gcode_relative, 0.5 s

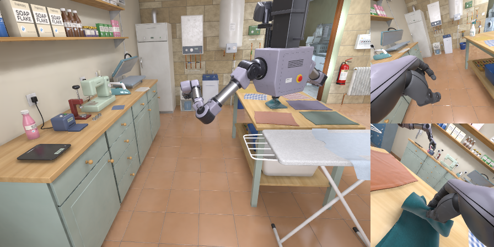R 413 -497 903, 6 26 -96, 37 89 27, 1, tips 14 36 125, 21 51 126, 5 53 127, -11 47 122, -28 48 110. L 520 320 1002, 11 -45 -89, -96 17 -21, 20, tips 15 -22 124, 23 -71 125, 5 -44 75, -11 -40 66, -27 -38 60. Base. Camera -846 1063 1459, 83 -40 -39, -45 -89 -4

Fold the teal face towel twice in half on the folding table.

T1 G91 G1 X-7.2 Y-15.8 Z-10.7 A2.4 B-0.7 C-0.2 S0.0
T2 G91 G1 X0.0 Y0.0 Z0.0 A0.0 B0.0 C0.0 S19.5
